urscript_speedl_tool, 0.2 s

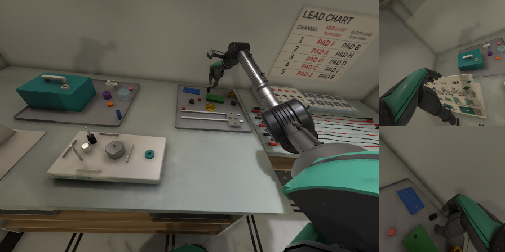R 159 337 682, -1 100 0, -26 0 97, 18, tips 15 24 125, 16 70 126, 6 44 74, -10 40 66, -21 39 60. L -497 38 197, 0 100 -1, 50 -1 -86, 96, tips 15 12 123, 21 -106 124, 4 -106 125, -13 -107 122, -28 -104 102. Base. Head -31 33. Camera 1217, 8 69 72, 99 -11 0

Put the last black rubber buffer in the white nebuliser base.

speedl(in_tool([0.005, 0.003, 0.003, 0.00, 0.00, 0.00]), a=5) # right
rq_move(208) # right
set_thumb([0.000, 0.000, 0.000]) # right
set_index([0.000, 0.000, 0.000]) # right
set_middle([0.000, 0.000, 0.000]) # right
set_ring([0.000, 0.000, 0.000]) # right
set_little([0.000, 0.000, 0.000]) # right
speedl(in_tool([0.000, 0.000, 0.000, 0.00, 0.00, 0.00]), a=5) # left
rq_move(0) # left
set_thumb([0.000, 0.000, 0.000]) # left
set_index([0.000, 0.000, 0.000]) # left
set_middle([0.000, 0.000, 0.000]) # left
set_ring([0.000, 0.000, 0.000]) # left
set_little([0.000, 0.000, 0.000]) # left
set_base([0.000, 0.000, 0.00])
set_head([0.00, 0.00])
